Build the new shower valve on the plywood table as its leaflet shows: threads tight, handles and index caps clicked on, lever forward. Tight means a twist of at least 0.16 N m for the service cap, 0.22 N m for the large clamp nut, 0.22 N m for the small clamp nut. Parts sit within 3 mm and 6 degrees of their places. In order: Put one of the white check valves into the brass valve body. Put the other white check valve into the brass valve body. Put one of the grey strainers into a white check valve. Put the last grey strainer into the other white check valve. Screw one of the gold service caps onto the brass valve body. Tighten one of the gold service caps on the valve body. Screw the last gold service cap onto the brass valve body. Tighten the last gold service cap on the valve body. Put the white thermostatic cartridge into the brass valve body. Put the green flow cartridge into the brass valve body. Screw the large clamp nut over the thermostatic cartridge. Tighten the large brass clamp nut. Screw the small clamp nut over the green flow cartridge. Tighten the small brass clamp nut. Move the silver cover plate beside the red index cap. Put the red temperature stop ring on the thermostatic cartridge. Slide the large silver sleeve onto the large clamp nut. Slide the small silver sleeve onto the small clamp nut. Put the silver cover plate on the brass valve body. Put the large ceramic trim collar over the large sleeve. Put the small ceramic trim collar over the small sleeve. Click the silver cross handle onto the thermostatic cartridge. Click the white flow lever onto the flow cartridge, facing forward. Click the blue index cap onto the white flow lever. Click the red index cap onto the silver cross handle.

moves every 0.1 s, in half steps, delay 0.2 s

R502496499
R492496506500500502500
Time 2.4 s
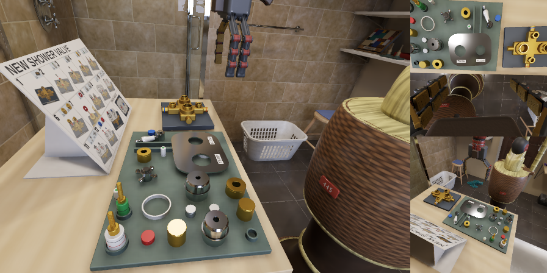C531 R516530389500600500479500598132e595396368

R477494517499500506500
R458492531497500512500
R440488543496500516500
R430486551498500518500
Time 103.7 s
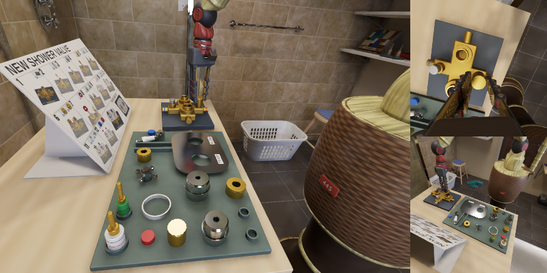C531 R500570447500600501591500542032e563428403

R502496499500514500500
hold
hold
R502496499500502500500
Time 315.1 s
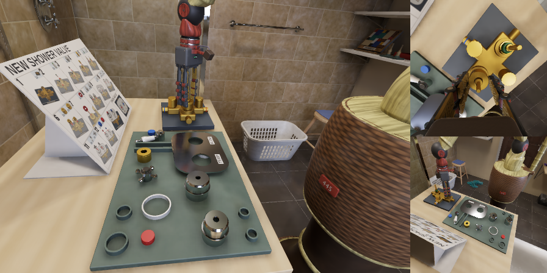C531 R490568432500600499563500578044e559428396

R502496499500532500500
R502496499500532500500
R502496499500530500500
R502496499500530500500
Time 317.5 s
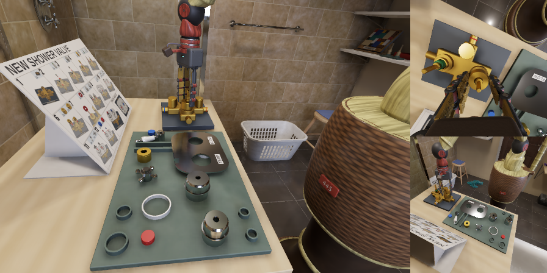C531 R490568432499600500547500412044e559428396

R502496499500552500500
R502496499500526500500
hold
hold
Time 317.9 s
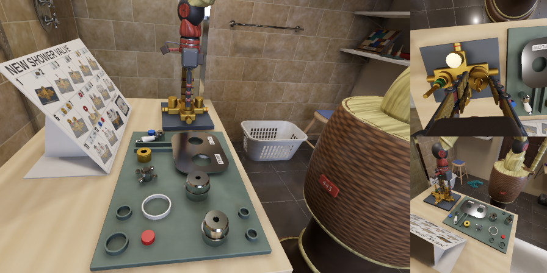C531 R489568432500600500506500400044e559428396

R502496499500500500523
hold
hold
hold
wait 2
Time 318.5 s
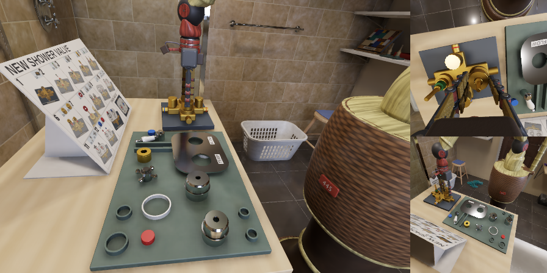C531 R489568432500600500505500400045e559428396

hold
hold
hold
hold
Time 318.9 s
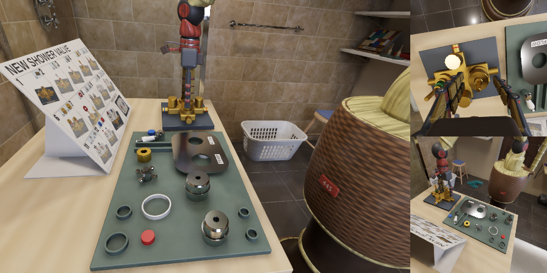C531 R489568432500600500505500400067e559428396

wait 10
R502496499500486500500
R502496499500462500500
R502496499500444500500
R502496499500438500500
R502496499500438502500
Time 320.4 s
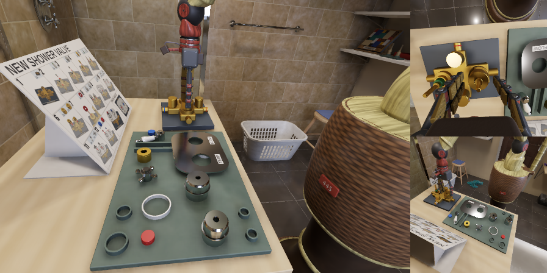C531 R489568432500600500523500403067e559428396

R504496499500438502500
R504496499500438500500
R502496500500440500500
R500496500500440500500
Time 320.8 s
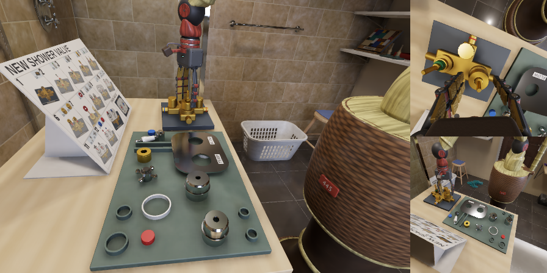C531 R490568432499600500565500424067e559428396

R502496499500438500500
R502496499500438500500
R504496499500438500500
R502496499500438500500
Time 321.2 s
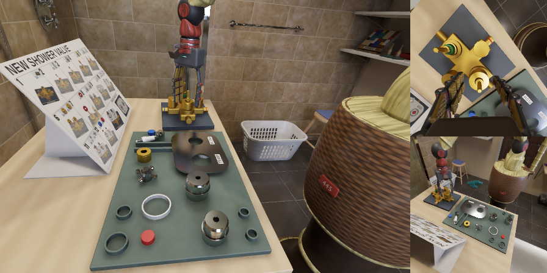C531 R489568432500600499590500456067e559428396

R502496499500440502500
R502496499500440502500
R504496499500438500500
R502496499500438500500
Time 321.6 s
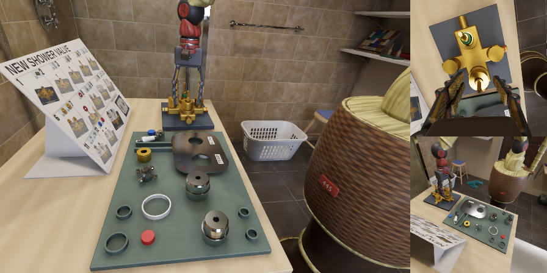C531 R489568432500600499600500501067e559428396

R500496498502438500500
R502496499502438500500
R502496499500440500500
R502496499500440500500
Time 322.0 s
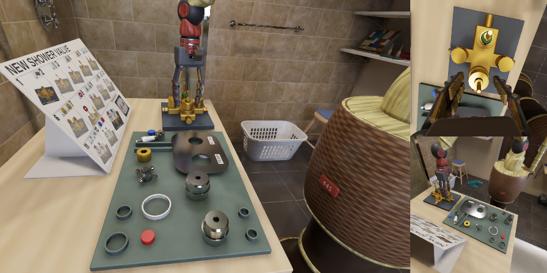C531 R490568432500600499586500551067e559428396

R502496499500438500500
R502496499500438500500
R502496499500438500500
R502496499500440500500
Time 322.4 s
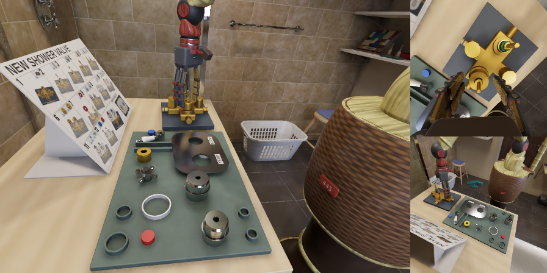C531 R490568432501600499559500581067e559428396

R502496499500440502500
R502496500500438502500
R502496500500452500500
R502496499500478500500
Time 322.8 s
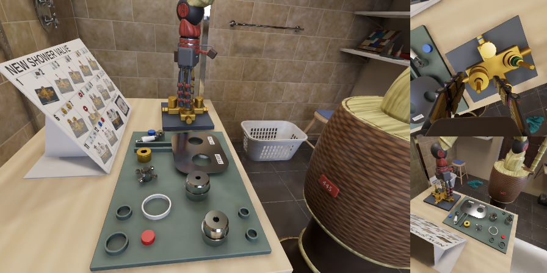C531 R490568432501600499517501599067e558428396

hold
hold
hold
hold
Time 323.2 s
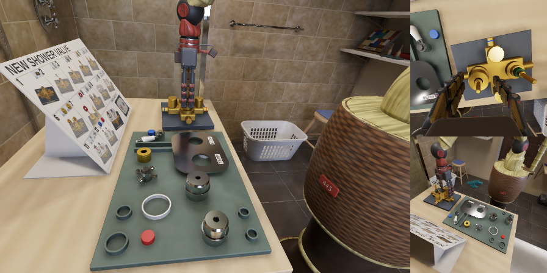C531 R490568432501600499495501600067e558428396

hold
hold
R502498499500500500460
R502496499500500500460
R502496499500500500460
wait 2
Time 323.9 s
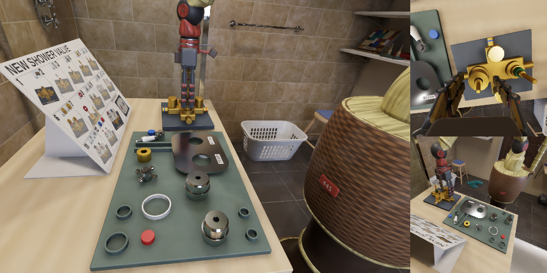C531 R490568432501600499495501600067e558428396

R502496499502500500460
R502496499500500500460
R503496497500500500460
R502496499500500500490
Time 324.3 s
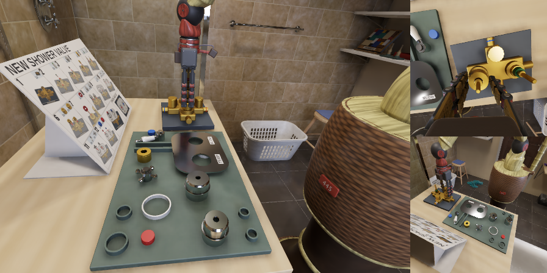C531 R490568432501600499495501600045e558428396

R502496499500500500490
R502496499500500500490
hold
hold
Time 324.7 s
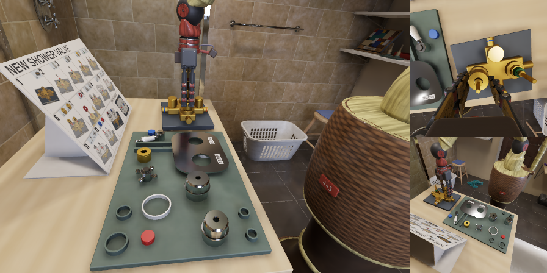C531 R490568432501600499495501600044e558428396

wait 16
R503496497500518500500
R503496497500550500500
R503496497500572500500
R502496499500578500500
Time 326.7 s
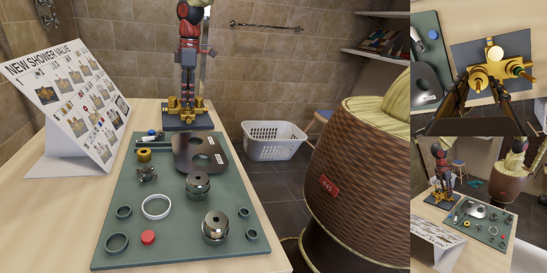C531 R490568432501600499505501600044e558428396

R502496499500580500500
R502496499500580500500
R502496499500580500500
R502496499500578500500
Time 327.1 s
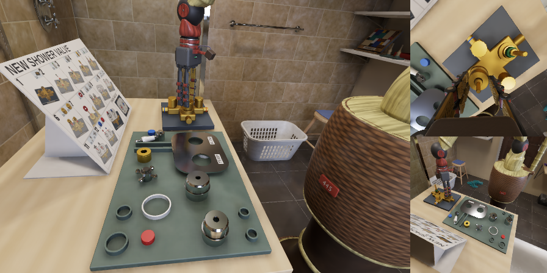C531 R490568432500600499560501580044e559428396

R502496499500578500500
R502496499500580500500
R502496499500580500500
R502496499500580500500
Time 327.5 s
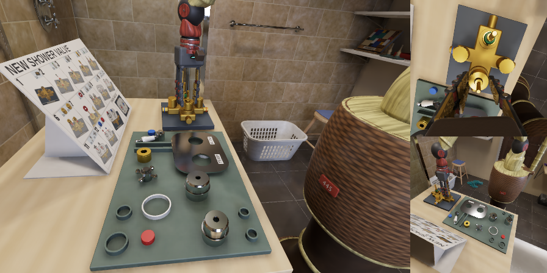C531 R490568432500600499594501533044e559428396

R502496499500580500500
R502496499500580500500
R502496499500580500500
R502496499500580500500
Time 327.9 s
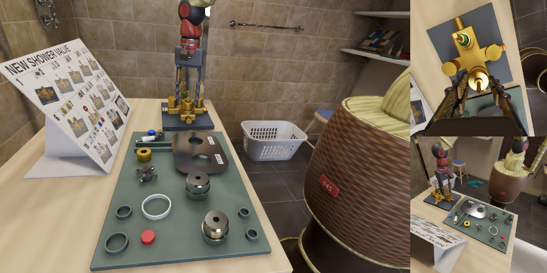C531 R490568432499600499598501481044e559428396

R502496499500578500500
R502496499500578500500
R502496499500580500500
R502496499500580500500
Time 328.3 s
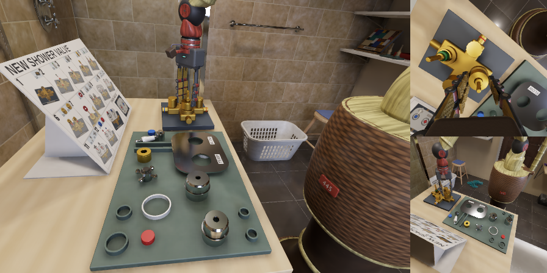C531 R490568432499600500565501424044e559428396

R502496499500580500500
R502496499500562500500
R502496499500530500500
hold
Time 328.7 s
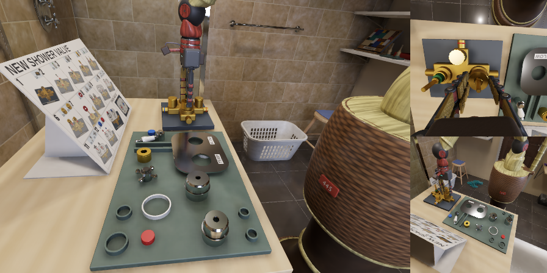C531 R490568432499600501518501402044e559428396

hold
R502496499500500500523
hold
hold
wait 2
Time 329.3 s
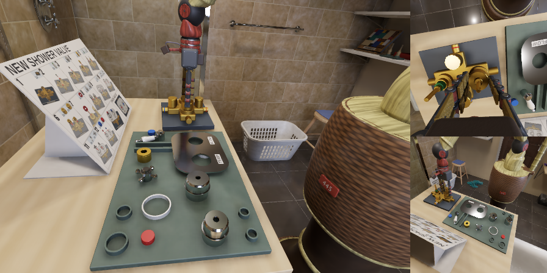C531 R490568432499600501505501400044e559428396

hold
hold
hold
hold
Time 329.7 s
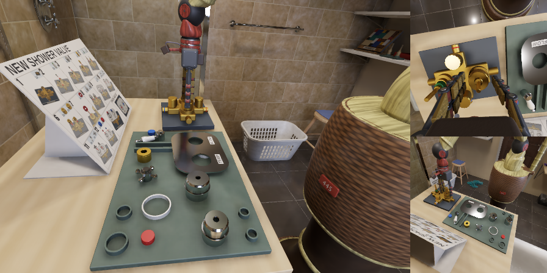C531 R490568432499600501505501400067e559428396

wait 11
R502496499500486500500
R502496499500462500500
R502496499500444500500
R502496499500438500500
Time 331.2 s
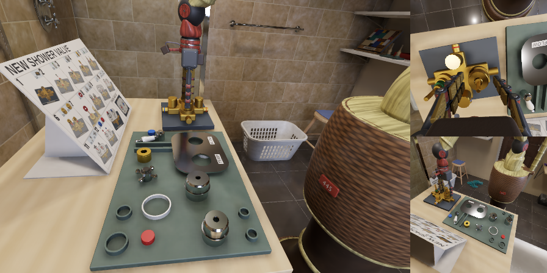C531 R490568432499600500513501401067e559428396

R502496499500438502500
R502496499500438502500
R504496501500438500500
R502496500500440500500
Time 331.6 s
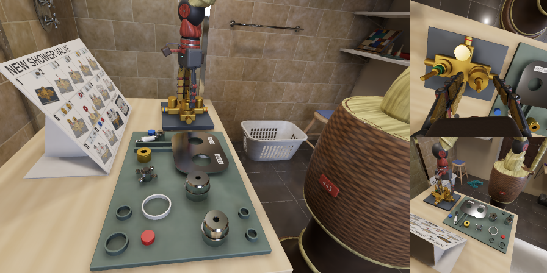C531 R490568432498600500556501417067e559428396

R502496500500440500500
R502496499500438500500
R502496499500438500500
R503496497500438500500
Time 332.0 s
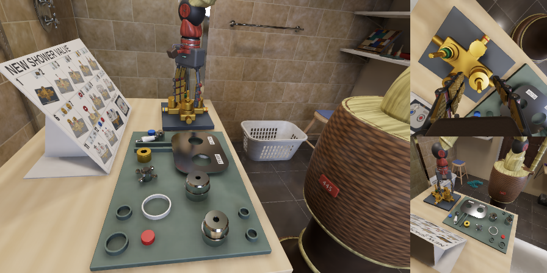C531 R489568432499600499584501445067e559428396

R502496499500438500500
R504496499500440500500
R504496499500440502500
R502496499500438502500
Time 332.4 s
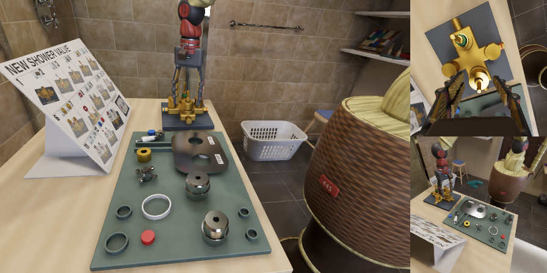C531 R490568432500600499600500495067e559428396

R502496499500438500500
R502496499500438500500
R500496498500438500500
R502496500502440500500
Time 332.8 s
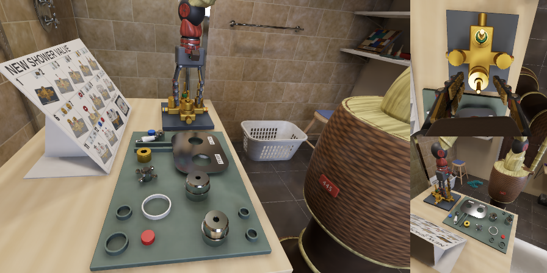C531 R490568432500600498594501535067e559428397

R502496499502440500500
R502496499500438500500
R502496499500438500500
R502496499500440500500
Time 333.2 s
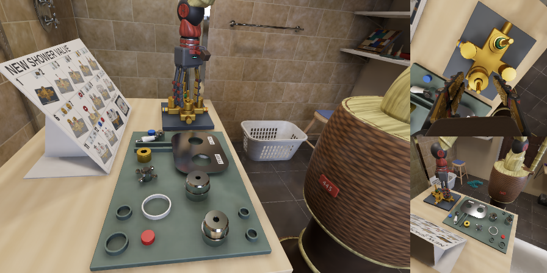C531 R490568432501600499564501577067e558428396

R502496499500440500500
R502496499500438502500
R502496499500438502500
R502496499500452500500
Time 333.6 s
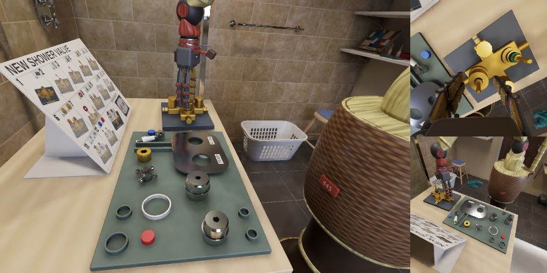C531 R490568432501600499528501596067e558429396

hold
R502498499500494500500
R502496499
R502496499
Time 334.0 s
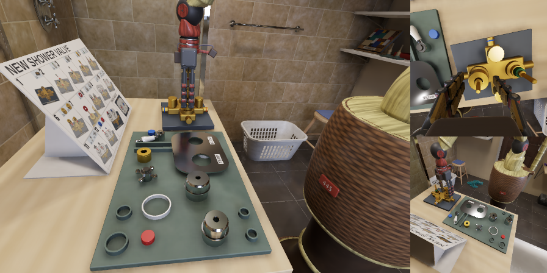C531 R490568432501600499495501600067e558429396

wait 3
R502496499500502500460
R502496499500502500460
R502496499500500500460
hold
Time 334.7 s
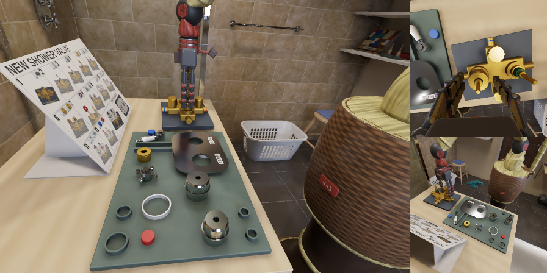C531 R490568432501600499495501600067e558429396

R502496499500500500460
R502496499502500500460
R502496499502500500460
R502496499500500500490
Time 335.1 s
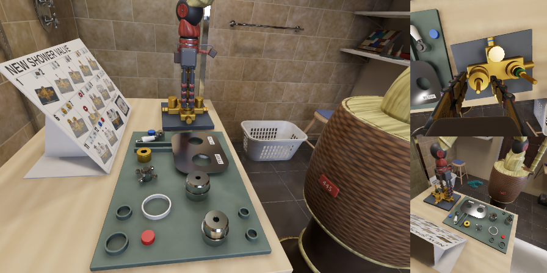C531 R490568432502600499495502600050e558429396

R502496499500500500490
R502496499500500500490
hold
hold
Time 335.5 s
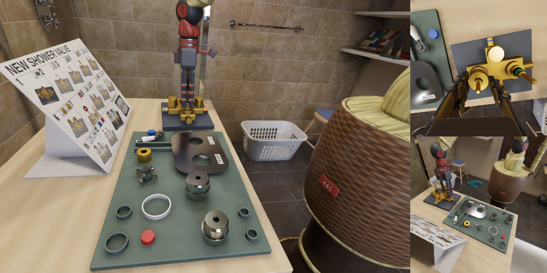C531 R490568432502600499495501600044e558429396

hold
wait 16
R502496499500518500500
R502496499500550500500
R502496499500572500500
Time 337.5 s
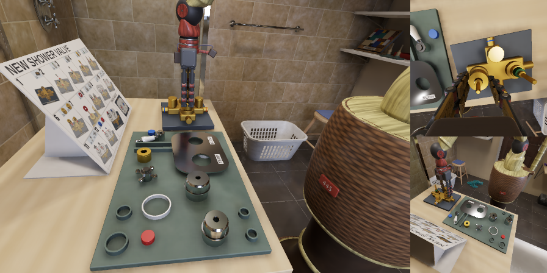C531 R490568432502600499500501600044e558429396

R502496499500578500500
R502496499500580500500
R502496499500580500500
R502496499500580500500
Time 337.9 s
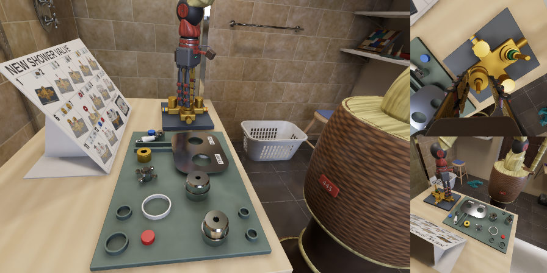C531 R490568432501600498547501588044e558429396

R502496499500580500500
R502496499500578500500
R502496499500578500500
R502496499500580500500
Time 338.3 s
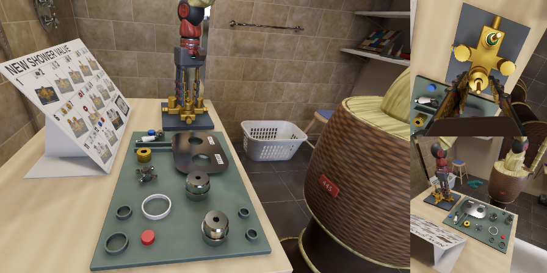C531 R490568432500600498592501540044e559428397

R502496499500580500500
R502496499500580500500
R502496499500580500500
R502496499500580500500
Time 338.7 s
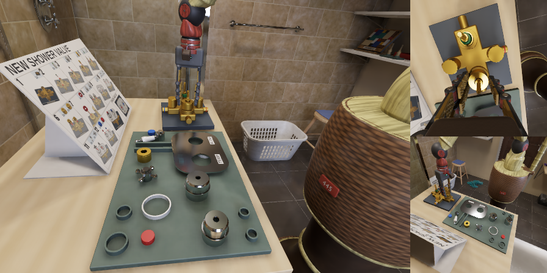C531 R490569432499600498599501488044e559428396

R502496499500580500500
R502496499500580500500
R502496499500578498500
R502496499500578498500
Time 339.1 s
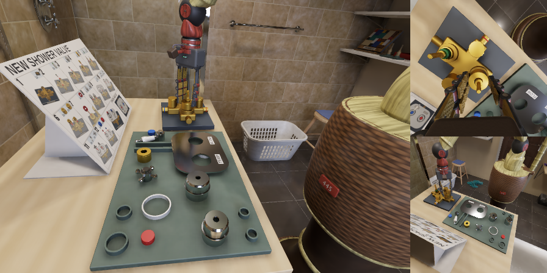C531 R490569432498600499575501434044e559428396

R502496499500580500500
R502496499500580500500
R502496499500562500500
R502496499500530500500
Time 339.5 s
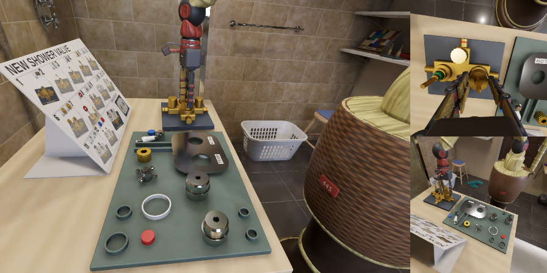C531 R490569432499600501525501403044e559428396

hold
hold
R502496499500500500523
hold
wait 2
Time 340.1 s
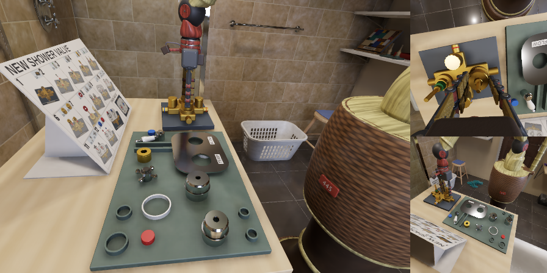C531 R490569432499600501505501400044e559428396

hold
hold
hold
hold
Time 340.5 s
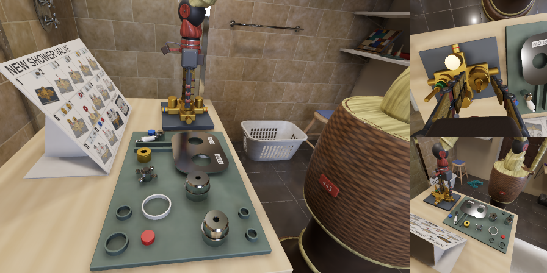C531 R490569432499600501505501400060e559428396

hold
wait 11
R502496499500486500500
R502496499500462500500
R502496499500444500500
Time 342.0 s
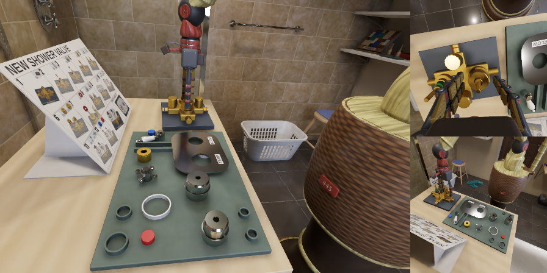C531 R490569432499600501506501400067e559428396

R502496499500438500500
R502496499500438502500
R502496500500438502500
R502496500500438500500
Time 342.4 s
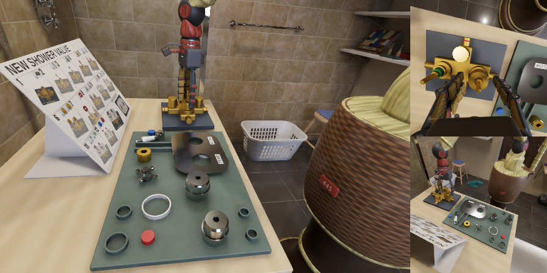C531 R490569432499600500546501411067e559428396

R502496499500440500500
R502496499500440500500
R502496499500438500500
R502496499500438500500
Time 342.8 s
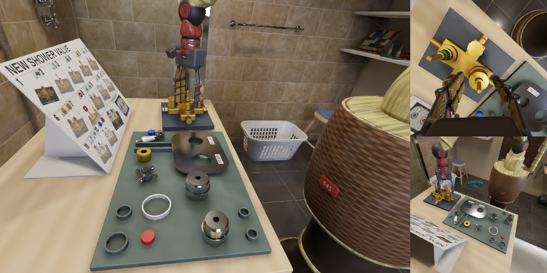C531 R490569432499600499580501441067e559428396

R502496499500438500500
R502496499500438500500
R504496499500440500500
R504496499500440502500
